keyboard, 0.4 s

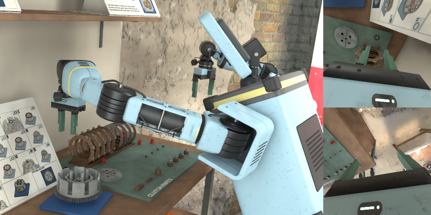R 222 379 1901, 0 100 0, 67 0 74, 110. L -288 445 1395, 0 100 0, -90 0 43, 38. Base. Camera 602, 2 24 97, 100 -9 0

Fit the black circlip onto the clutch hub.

L> d1 f14
